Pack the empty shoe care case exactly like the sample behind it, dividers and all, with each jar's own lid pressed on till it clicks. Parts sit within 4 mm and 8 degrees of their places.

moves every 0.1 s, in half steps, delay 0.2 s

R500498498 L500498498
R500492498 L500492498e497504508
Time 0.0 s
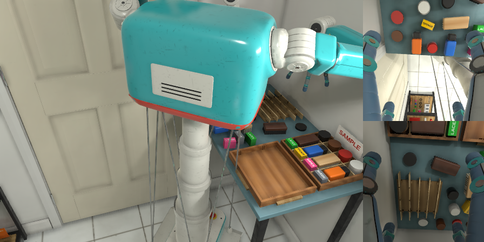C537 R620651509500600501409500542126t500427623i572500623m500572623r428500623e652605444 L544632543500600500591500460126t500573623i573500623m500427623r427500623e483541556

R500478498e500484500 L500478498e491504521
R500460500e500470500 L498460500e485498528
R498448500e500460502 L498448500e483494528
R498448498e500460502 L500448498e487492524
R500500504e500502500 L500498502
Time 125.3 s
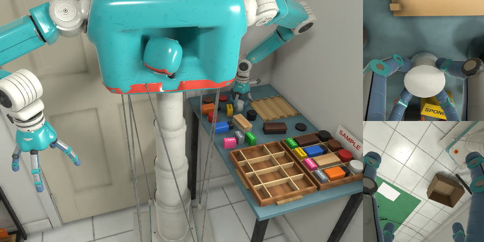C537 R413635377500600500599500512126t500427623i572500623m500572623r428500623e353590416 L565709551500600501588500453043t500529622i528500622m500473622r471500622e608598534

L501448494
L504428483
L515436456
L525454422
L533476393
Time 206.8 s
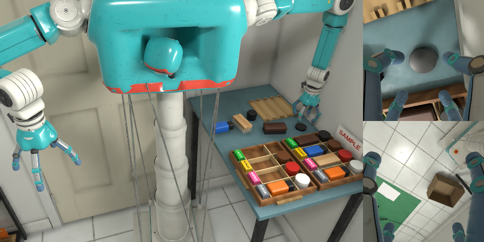C537 R413635377500600500599500512126t500427623i572500623m500572623r428500623e353590416 L631701514500600500568500573067t500540623i541500623m500460623r460500623e627576513

L498552500
L498546500
L500532500
L500518500
L498510500
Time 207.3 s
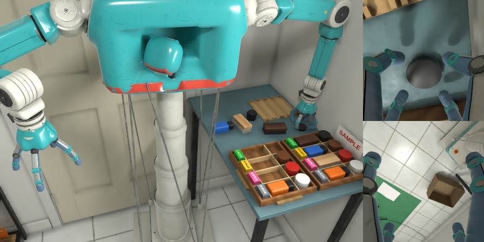C537 R413635377500600500599500512126t500427623i572500623m500572623r428500623e353590416 L631713514500600500569500573067t500540623i540500623m500460623r460500623e625588512

L498508502r500500501
hold
hold
Lt500492500i492500500m500508500r508500500
Lt500489500i488500500m500512500r512500500
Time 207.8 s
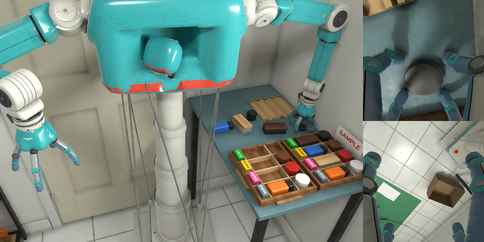C537 R412635377500600500599500512126t500427623i572500623m500572623r428500623e353590416 L631715514500600500569500573066t500540623i540500623m500460623r460500623e625589512

Lt500489500
Lt500489500i488500500m500512500r512500500
Lt500496500i493500500m500505500r510500500
Lt500501500i495500500m500499500r499500500
Lt500496499i495500499m500506499r504500499
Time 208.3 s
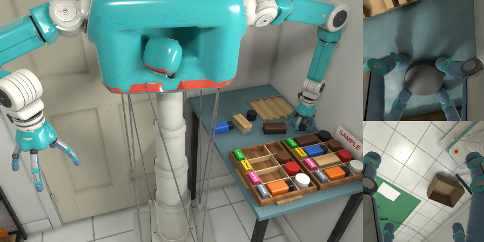C537 R412635377500600500599500512126t500427623i572500623m500572623r428500623e353590416 L631715514500600500569500573047t500528623i530500623m500468623r469500623e625589512

Lt500489496i486500495m500515495r514500496
Lt500482493i478500490m500524491r523500491
Lt500482492i476500489m500526489r525500490
Lt500483493i477500490m500525490
L500500500
L500492500
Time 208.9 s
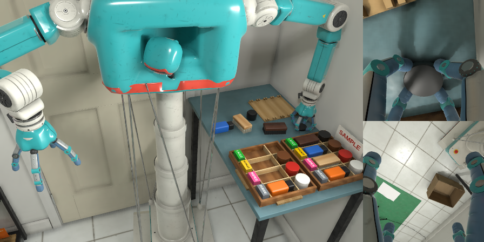C537 R413635377500600500599500512126t500427623i572500623m500572623r428500623e353590416 L631715514500600500569500573044t500527622i527500622m500470622r470500622e625589512

L498472502
L496442502500504500500
L483432506500514500500
L463440511500530500500
L444460519500548500500
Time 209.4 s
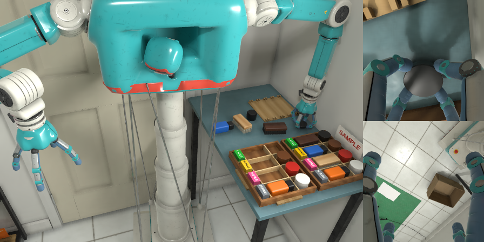C537 R413635377500600500599500512126t500427623i572500623m500572623r428500623e353590416 L630707514500600500570500571043t500527622i527500622m500470622r471500622e626579514

L429478527500564500500
L415492530498572500500
L411496529498576502500
L409496531500578500500
L409496531500578500500
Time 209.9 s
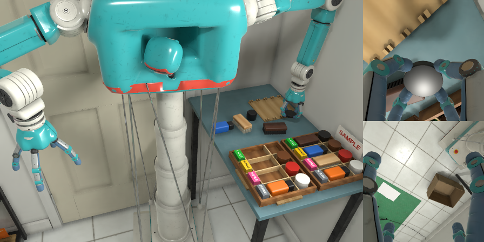C537 R413635377500600500599500512126t500427623i572500623m500572623r428500623e353590416 L612700521500600500597500526043t500527622i528500622m500470622r471500622e620575526

L409498531500576502500e488518516
L409498531498576502500e503530492
L417496528498570502500e508540481
L430496523500560502500e501534492
L448496516500544500500e494524503
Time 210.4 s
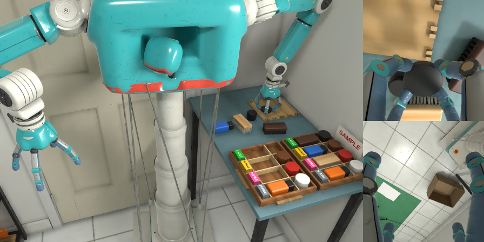C537 R413635377500600500599500512126t500427623i572500623m500572623r428500623e353590416 L588700529500600500590500455043t500527622i528500622m500470622r471500622e618581528

L469496512500524500500
L487498506500510500500
hold
hold
hold
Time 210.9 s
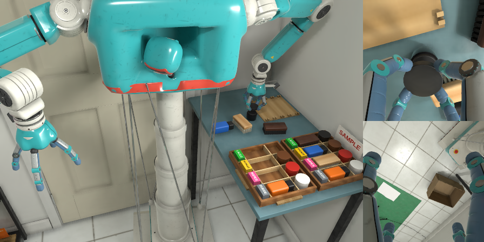C537 R413635377500600500599500512126t500427623i572500623m500572623r428500623e353590416 L578700532500600500573500432043t500527622i528500622m500470622r471500622e617585529

hold
hold
hold
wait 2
L502510498
L502522498
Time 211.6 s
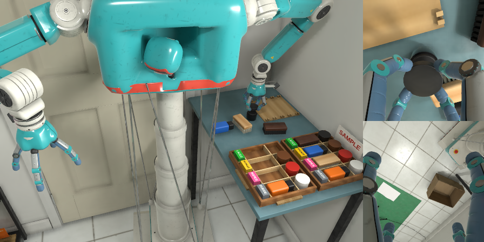C537 R413635377500600500599500512126t500427623i572500623m500572623r428500623e353590416 L578700532500600500574500432043t500527622i528500622m500470622r471500622e617585529

L500526500
L500522500
L500516500
L500510500
L500510500
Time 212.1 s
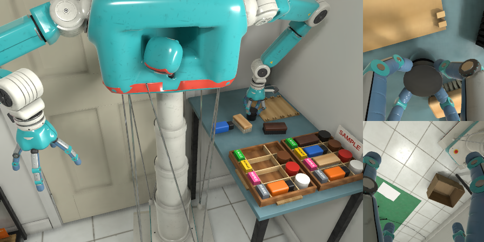C537 R413635377500600500599500512126t500427623i572500623m500572623r428500623e353590416 L578707532500600500574500432043t500527622i528500622m500470622r471500622e615590529

L500510500m499524491
L500510502m499524491
L500514500m499524491
Li478500491m499524491
hold
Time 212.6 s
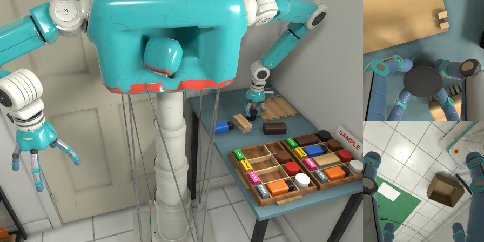C537 R413635377500600500599500512126t500427623i572500623m500572623r428500623e353590416 L578708532500600501574500432043t500527622i527500622m500470622r471500622e614591529

hold
L500518500
L500522500
L500522500
hold
L500508500
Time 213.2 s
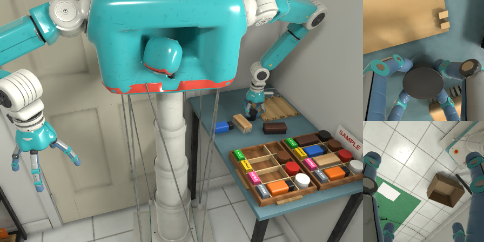C537 R412635377500600500599500512126t500427623i572500623m500572623r428500623e353590416 L578709532500600501574500432043t500527622i527500622m500471622r471500621e614592529

L500498500
L502488500
L500478500
L500452498i477500490m500524490
L501430492
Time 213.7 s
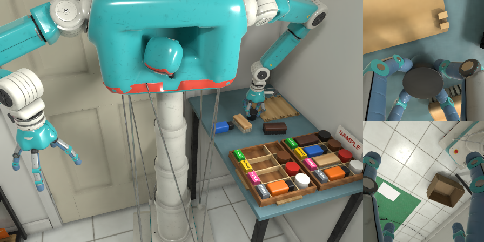C537 R413635377500600500599500512126t500427623i572500623m500572623r428500623e353590416 L578708532500600500574500432043t500527622i528500622m500470622r471500622e615591529

L507426473500498500500
L510440446500494500500e540462449
L518464415500490500500e542484432
L523484388500486500500
L525494376500484500500
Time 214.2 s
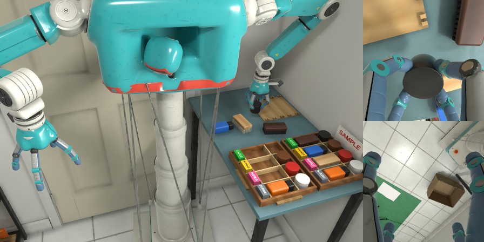C537 R413635377500600500599500512126t500427623i572500623m500572623r428500623e353590416 L580693524500600501575500434043t500527622i528500622m500470622r471500622e621581523

L525496372500484500500e521508443
L525498372498484500500
L523500374498484500500
L523502388500486500500
L517504409500490500500
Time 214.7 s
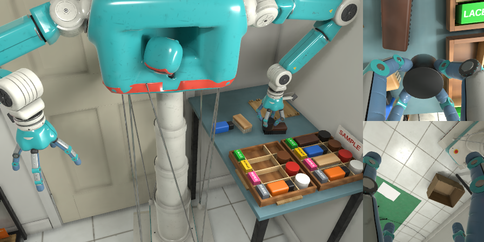C537 R413635377500600500599500512126t500427623i572500623m500572623r428500623e353590416 L587692487500600500585500447043t500527622i528500622m500470622r471500622e630582503

L511504442500494500500
L505502471500496500500
L503500490
hold
hold
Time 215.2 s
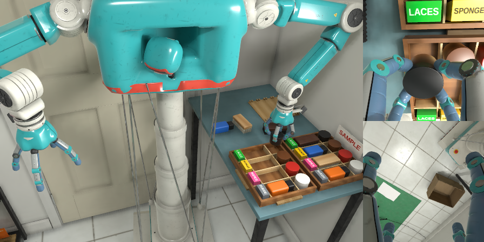C537 R413635377500600500599500512126t500427623i572500623m500572623r428500623e353590416 L589693472500600500588500452043t500527622i528500622m500470622r471500622e631585497

hold
L500514502
L502532502
L502542502
L502542502
L500536500
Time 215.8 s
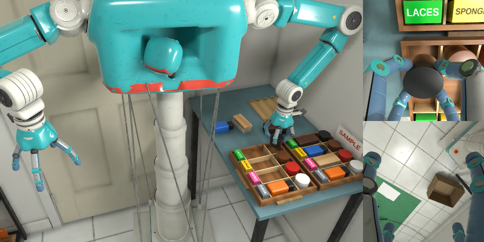C537 R413635377500600500599500512126t500427623i572500623m500572623r428500623e353590416 L590697472500600500588500452043t500527622i528500622m500470622r471500622e630588498

L500526500
L500514502
L500506502
hold
hold
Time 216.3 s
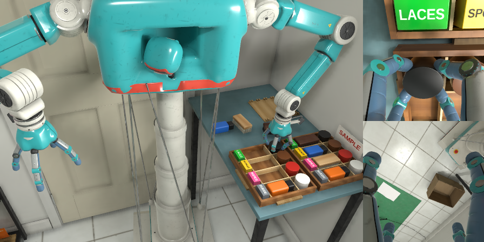C537 R413635377500600500599500512126t500427623i572500623m500572623r428500623e353590416 L590706472500600500588500452043t500527622i528500622m500470622r471500622e628596498

hold
L500498500
L500500500
hold
hold
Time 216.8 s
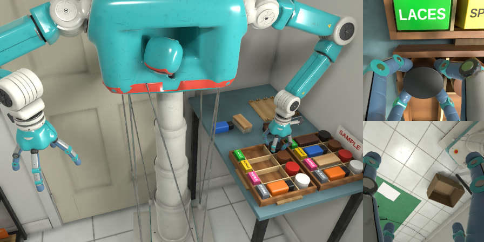C537 R413635377500600500599500512126t500427623i572500623m500572623r428500623e353590416 L590707472500600500588500452043t500527622i528500622m500470622r471500622e628597498

Lt500487495i482500493m500519493r518500494
Lt500496499i494500499m500507499r506500499
Lt500501500i501500500m500499500r499500500
L500498500t500502500i502500500m500498500r498500500
L500496500t500503500i503500500m500497500r497500500
L500494500t500504500i504500500m500496500r496500500
L500480500t500509500i508500500m500492500r492500500
L500468502m500494500r494500500
L497468508r496500500
L490474517500498500500r498500501
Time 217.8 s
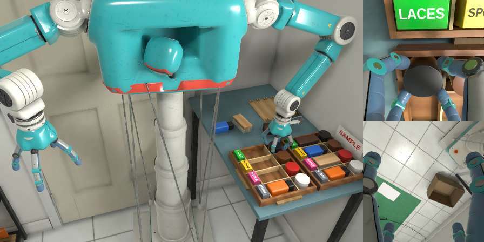C537 R413635377500600500599500512126t500427623i572500623m500572623r428500623e353590416 L590704472500600500588500452058t500535623i534500623m500464623r464500622e629594498

L475476541500496500500i501500501
L460476567500494500500
L447482593500492500500
L436490606500492500500
L433496613500490500500
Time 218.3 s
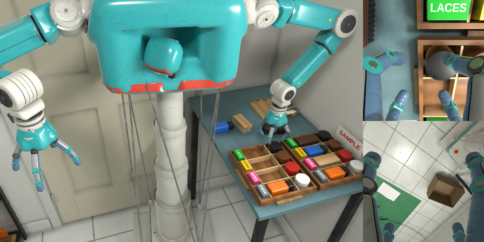C537 R413635377500600500599500512126t500427623i572500623m500572623r428500623e353590416 L584698483500600500589500455064t500539623i538500623m500462623r461500623e627591506

L435496611500490500500m500500501
L441496598500492500500
L451496580500494500500
L470496552500496500500
L485496526
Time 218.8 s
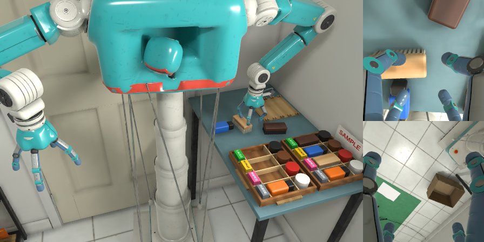C537 R413635377500600500599500512126t500427623i572500623m500572623r428500623e353590416 L569698509500600500593500462064t500539623i538500624m500461623r461500623e618593523

L495498509
hold
hold
L500514500500498500500t500504500i505500500m500496500r496500500
L498532502500496500500t500509500i509500500m500491500r491500500
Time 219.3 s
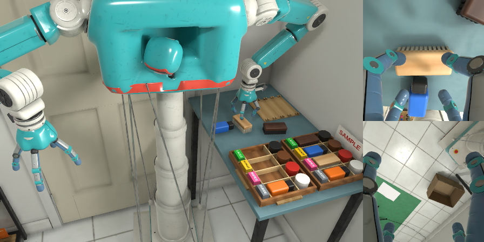C537 R413635377500600500599500512126t500427623i572500623m500572623r428500623e353590416 L564698517500600500593500464064t500539623i538500624m500461623r461500623e614593529

L498540502
L498538502500498500500
L500528500
L500514500
L500504500
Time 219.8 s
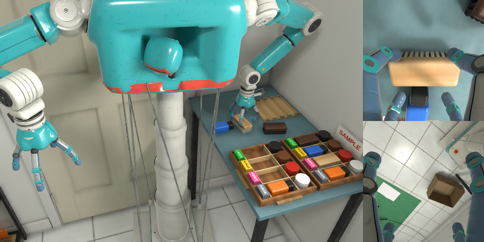C537 R413635377500600500599500512126t500427623i572500623m500572623r428500623e353590416 L564707517500600500594500466081t500547623i546500624m500453624r453500623e611600529

hold
L500498500
hold
Lt500495500i496500500m500504500r504500500
Lt500488500i488500500m500512500r512500500
Lt500488500
Lt500488500i488500500m500512500r512500500
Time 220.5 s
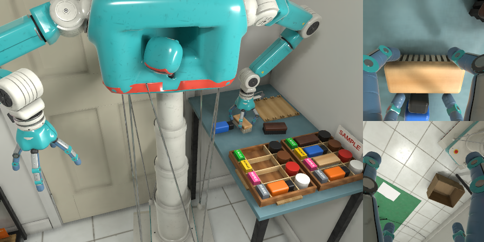C537 R413635377500600500599500512126t500427623i572500623m500572623r428500623e353590416 L564709517500600500594500466078t500546623i546500624m500454623r454500623e611600529

Lt500498500i496500499m500504499r504500499
Lt500492498i487500496m500514496r514500497
Lt500485495i477500492m500523492r523500493
Lt500483495i475500492m500525492r525500492
hold
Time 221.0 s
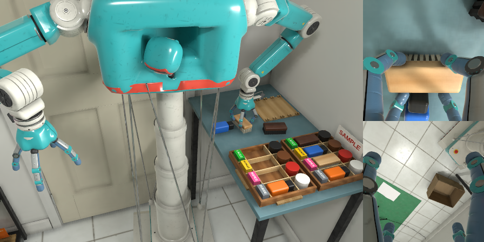C537 R413635377500600500599500512126t500427623i572500623m500572623r428500623e353590416 L564709517500600500594500466061t500537623i537500623m500463623r462500623e611600529

Lt500484495
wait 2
L500486500
L500472500
L502448496500498500500
L503428488500494500500
L507432461500480500500
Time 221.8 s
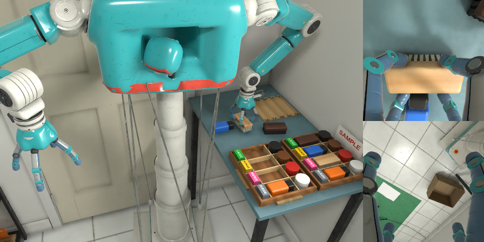C537 R413635377500600500599500512126t500427623i572500623m500572623r428500623e353590416 L564706517500600500594500466059t500536623i536500623m500463623r463500623e612599529

L514448430500464500500
L518472399500448500500
L523488378500438500500
L524496368500432500500
L524498364500430498500e500556466
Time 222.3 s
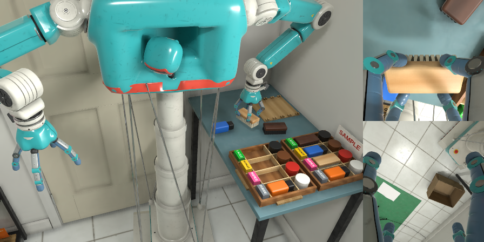C537 R413635377500600500599500512126t500427623i572500623m500572623r428500623e353590416 L567692503500600500600500491059t500536623i536500623m500463623r463500623e618591524

L524498364500430498500
L524498366500430500500
L524498366498432500500
L524500370498434500500
L522502382500440500500
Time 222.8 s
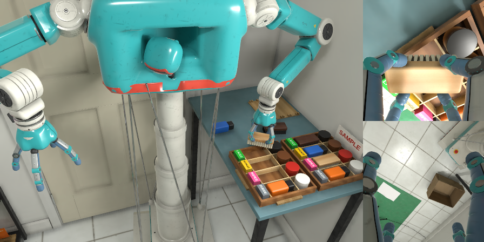C537 R413635377500600500599500512126t500427623i572500623m500572623r428500623e353590416 L573692463500600500581500558059t500536623i536500623m500463623r463500623e617610511

L518502401500448500500
L510502436500466500500
L506502469500482498500
L503502490
hold
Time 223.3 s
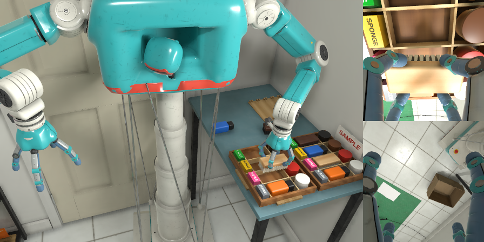C537 R413635377500600500599500512126t500427623i572500623m500572623r428500623e353590416 L577693437499600501548500588059t500536623i536500623m500463623r463500623e613623499

hold
hold
L498514502t500487496i481500494m500520494r520500494
L496532500t500489497i484500496m500517496r517500496
L496542500t500491497i486500496m500515496r515500496
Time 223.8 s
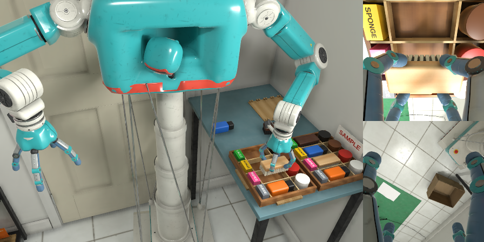C537 R413635377500600500599500512126t500427623i572500623m500572623r428500623e353590416 L577695436500600500547500588059t500536623i536500623m500463623r463500623e612624499

L498544500t500491498i487500497m500513497r514500497
L498536500t500492498i488500497m500512497r512500497
L498526500
L500516502t500493499i489500498m500511498r511500498
L500506502
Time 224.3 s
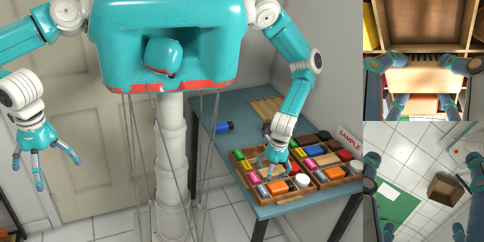C537 R413635377500600500599500512126t500427623i572500623m500572623r428500623e353590416 L577706436500600500547500588060t500536623i537500623m500463623r463500623e608628498

L500500502i490500498m500510498
Lr511500498
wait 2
Lt500497499i495500499m500505499r505500499
L500498502t500501500i499500500m500501500r501500500
Lt500502500i501500500m500499500r499500500
Lt500503500i503500500m500497500r497500500
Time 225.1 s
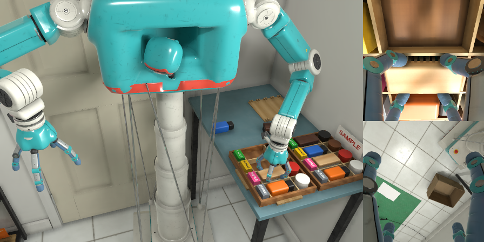C537 R413635377500600500599500512126t500427623i572500623m500572623r428500623e353590416 L577707436500600500547500588061t500537623i537500623m500462623r462500623e608628498

Lt500503500i504500500m500496500r496500500
L500494500
L500480500t500502500i503500500m500496500r497500500
L500468500t500501500r499500500
L497468508m500499500
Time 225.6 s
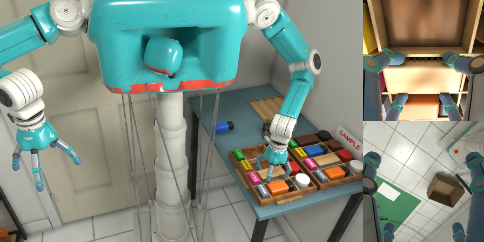C537 R413635377500600500599500512126t500427623i572500623m500572623r428500623e353590416 L577705436500600500547500588069t500541623i541500623m500459623r458500623e609628498

L490472519
L477474545
L463476573t500501500
L448484599
L439492614
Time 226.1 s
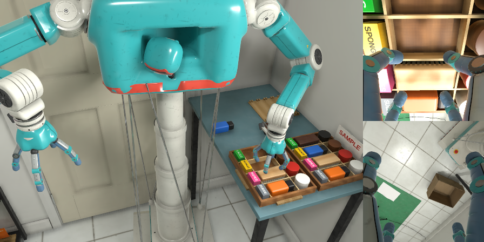C537 R413635377500600500599500512126t500427623i572500623m500572623r428500623e353590416 L572698445500600500547500588071t500542623i542500623m500458623r458500623e609624505

L438496618
L438496618e459468592
L438496618e457462592
L436496621500500502500e452458584
L436496621
